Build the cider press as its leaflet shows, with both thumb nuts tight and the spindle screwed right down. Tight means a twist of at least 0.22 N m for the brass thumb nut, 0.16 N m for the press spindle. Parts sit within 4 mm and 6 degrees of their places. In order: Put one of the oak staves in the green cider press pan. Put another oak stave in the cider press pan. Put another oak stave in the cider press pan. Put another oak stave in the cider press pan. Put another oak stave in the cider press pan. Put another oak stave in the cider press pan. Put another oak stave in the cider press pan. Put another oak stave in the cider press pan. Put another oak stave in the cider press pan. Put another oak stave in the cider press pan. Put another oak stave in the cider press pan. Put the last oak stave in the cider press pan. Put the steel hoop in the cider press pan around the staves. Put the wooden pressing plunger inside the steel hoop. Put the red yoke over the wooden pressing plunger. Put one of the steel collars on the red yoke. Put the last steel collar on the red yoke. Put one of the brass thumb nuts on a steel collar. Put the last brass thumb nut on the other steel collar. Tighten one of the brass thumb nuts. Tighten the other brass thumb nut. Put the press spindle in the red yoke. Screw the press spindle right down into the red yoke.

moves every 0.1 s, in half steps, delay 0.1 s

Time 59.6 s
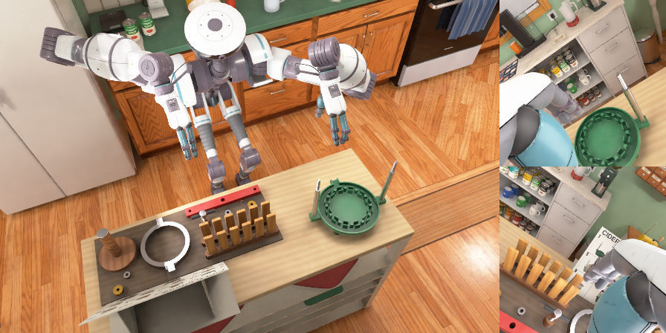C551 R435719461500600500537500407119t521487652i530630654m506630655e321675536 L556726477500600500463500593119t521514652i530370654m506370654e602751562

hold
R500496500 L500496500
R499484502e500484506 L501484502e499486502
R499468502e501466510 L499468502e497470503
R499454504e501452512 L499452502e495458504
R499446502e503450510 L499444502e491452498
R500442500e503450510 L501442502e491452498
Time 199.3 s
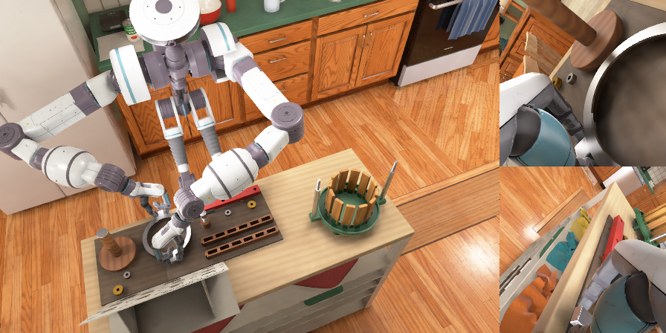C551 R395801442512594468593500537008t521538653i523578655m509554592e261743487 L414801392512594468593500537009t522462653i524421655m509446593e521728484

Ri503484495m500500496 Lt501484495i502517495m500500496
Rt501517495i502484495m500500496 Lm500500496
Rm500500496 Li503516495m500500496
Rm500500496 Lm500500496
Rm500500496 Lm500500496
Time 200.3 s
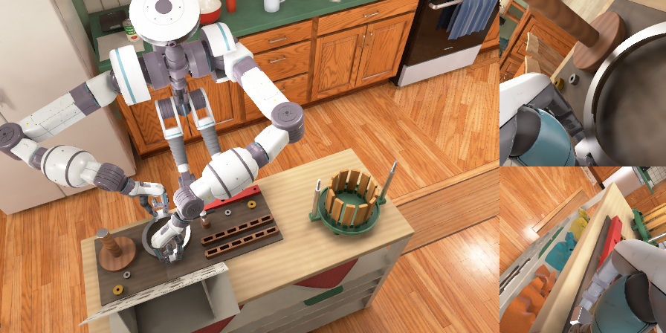C551 R395799442512594468593500537007t522539653i523577654m509554580e261742487 L414799392512594468593500537007t522461653i524423654m509445581e521727485

R501402498 L502398501e510442505
R504380499 L502372501e508430506
R503362497 L502358501500500500500e504426505
R504358499 L501358504e505426509
R501358498 L499358502e498430507
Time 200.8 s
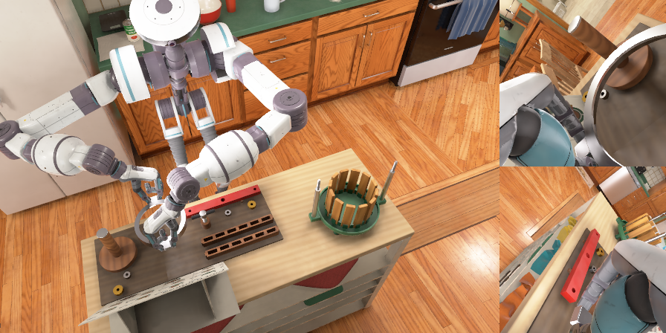C551 R395772441512594468593500537007t522539653i523577654m509555579e262738485 L415771392512594468593501537008t522461653i524423654m509444578e523714486

R499360496 L499354502e491428505
R497362497 L499356502
R497366497 L499364504
R499386498500500500500e538492451 L499388502e486444508
R499414498 L498418501e487454504
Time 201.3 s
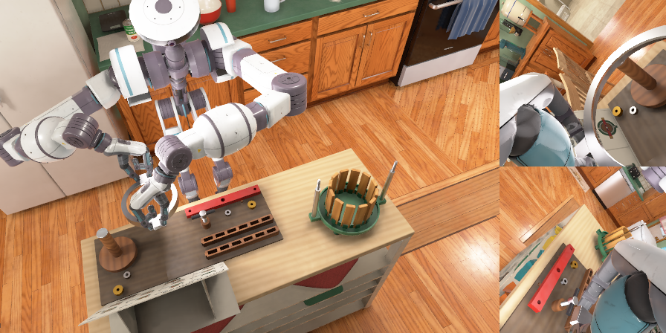C551 R394738441513594468593500537007t522539653i523577654m509555579e268737475 L415736392512594468593501537008t521461653i524422654m509444578e522697487

R500454500 L498456501e490474501
R500482500
hold
hold
hold
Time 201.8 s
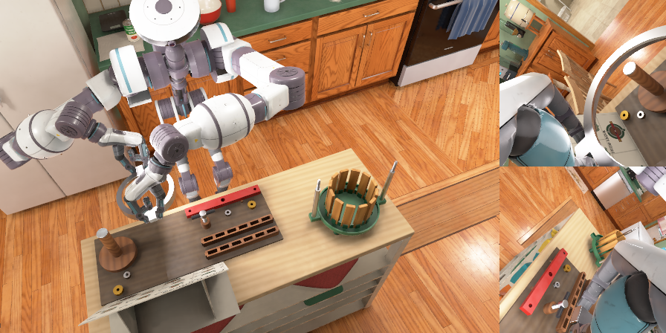C551 R394730441513594468593500537007t522539653i523577654m509555579e272735470 L415729392512594468593500537008t522461653i524422654m509444578e520691488

B500501500
B500504500
B500507500
R502498499 B500511500
B499514500
B499518500
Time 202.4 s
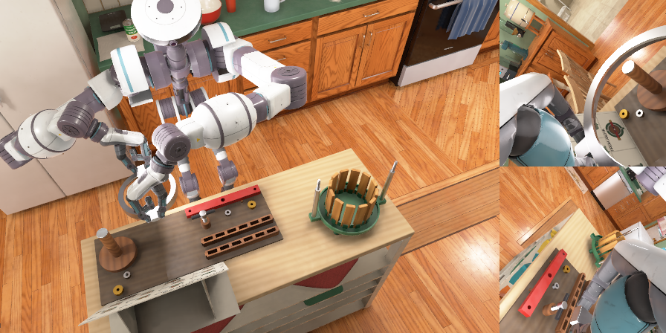C551 R396730442513594468593500537007t522539653i523577654m509555579e274735471 L417729393512594468593500537008t522461653i524422654m509444578e522691489

B499522500
B500525500
B500528500
B500531501
B499533501
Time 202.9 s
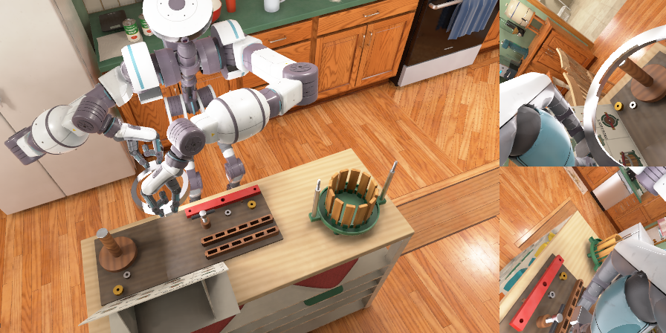C551 R407730447513594468593500537007t522539653i523577654m509555579e285735476 L427728397512594468593500537008t522461653i524422654m509444578e532691493

B499535500
B499537500
B499539500
B499541500
B499542500
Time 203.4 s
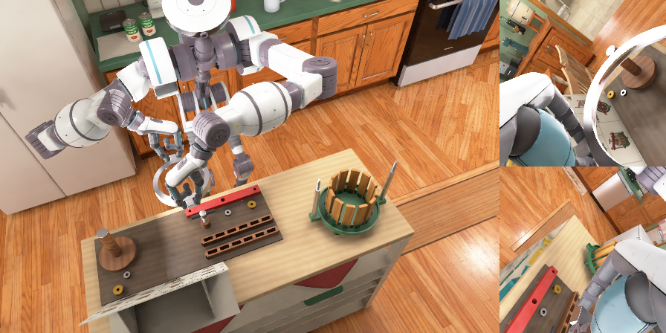C551 R423730454513594468593500537007t522539653i523577654m509555579e301735482 L444728404512594468593500537008t522461653i524422654m509444578e549691500

B499542500
B499542501
B499542500
B499542500
B499541500
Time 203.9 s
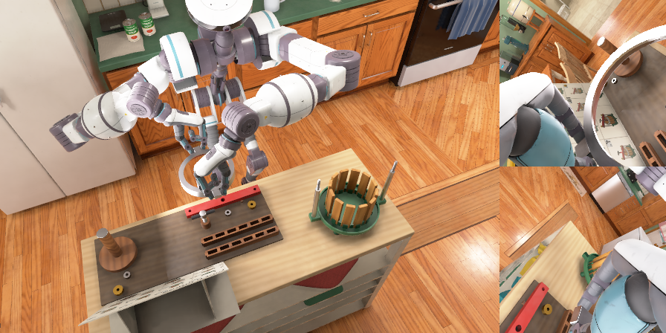C551 R443730462513594468593500537007t522539653i523577654m509555579e321735490 L464728413512594468593501537008t522461653i524422654m509444578e569691509

B499540501
B499539500
B499537500
B499535500
B500532500
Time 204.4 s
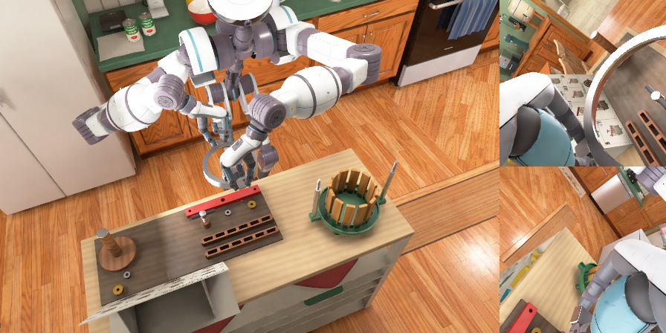C551 R462730470513594468593500537007t522539653i523577654m509555579e339735498 L482728421512594468593501537008t522461653i524422654m509444578e587691516

B500529500
B500526500
B499523501
Lt502485496i502516495 B499520500
B499517500
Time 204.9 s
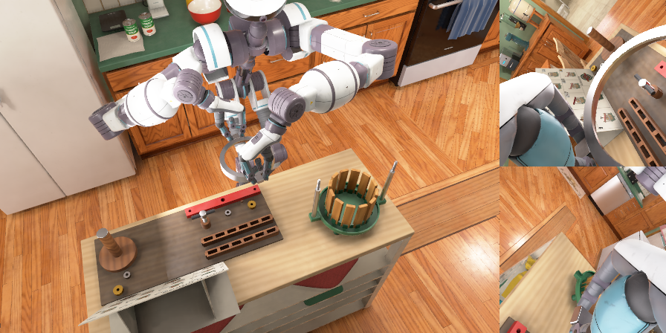C551 R475730475513594468593500537007t522539653i523577654m509555579e353735503 L496729426512594468593501537008t522461653i524422654m509444578e600691522

B500514500
B500510500
hold
hold
hold
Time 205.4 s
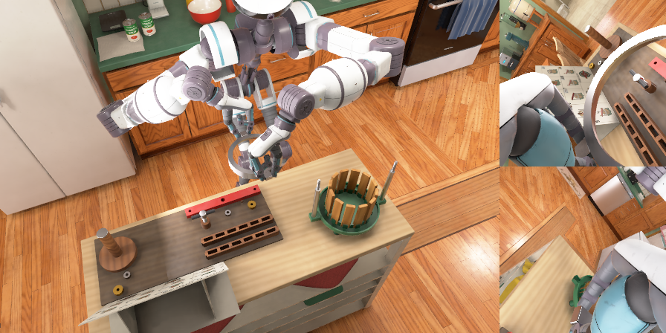C551 R481730477512594468593500537007t522539653i523577654m509555579e358735506 L502729428512594468593501537008t522461653i523423654m509444578e606691524

hold
hold
hold
hold
hold
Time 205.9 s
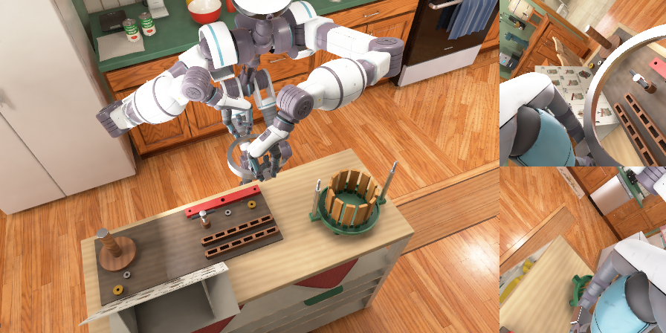C551 R480730477513594468593500537007t522539653i523577654m509555579e358735506 L501729428512594468593500537008t522461653i523423654m509444578e606691524

hold
R524498497 L520498498
R553496495500502500500 L548498494500502500500
R596496493500504500500 L588500489500504500500
R624498490500506500500 L618502482500506500500e555524532
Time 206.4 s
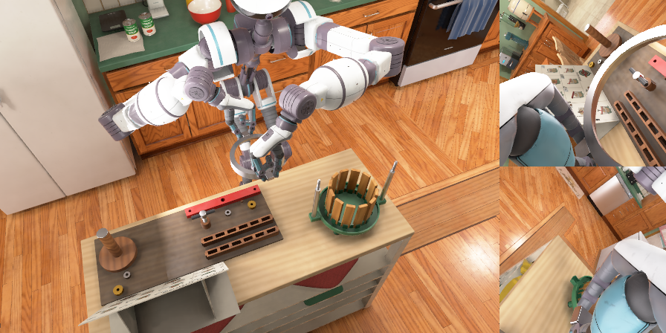C551 R484730477513594468593500537007t522539653i523577654m509555579e363737501 L505728428512594468593500537008t522461653i523423654m509444578e608692525

R642502485500506500500e636516402 L636502479501506502500e563526536
R643502483498506501500e637508414 L640498480500506500500e557528537
R644498485498506499500e639500426 L636494479500506500500e549528533
R642496487498506499500 L630496481500506500500e542526529
R643494483499506498500 L630500482502506499500e538524530
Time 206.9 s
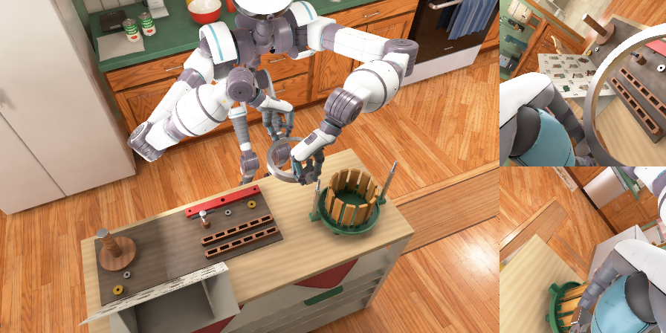C551 R518730473510594468595500532007t521539653i523577654m509555579e396740478 L537729423510594467595501532008t522461653i524423654m509444578e622699534

R644492480499506498500 L631500486501506498500e533520528
R646494480498506499500 L633494486499506498500e528514523
R644504485498506499500 L628496487499506498500e523510522
R624528489497506497500 L611518488
R599550490497504497500 L586546487501504498500
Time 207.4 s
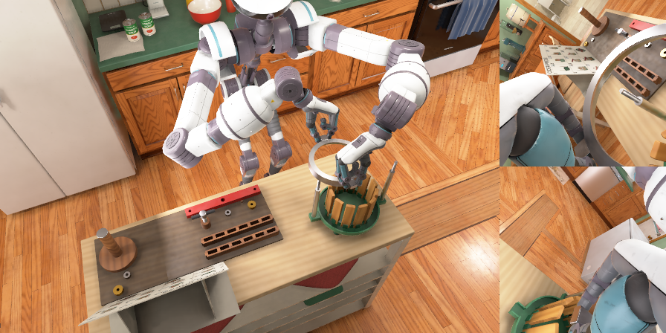C551 R554730468508594468596501527007t522539653i524577654m509555579e431737467 L570729418508594467596501526008t521461653i523423654m509444578e630705540

R558588491 L551586489
R527612494 L522610491e512556507
R503608497 L505606496e514548513
R496580501 L501578502e512534511
R495542504 L499540504
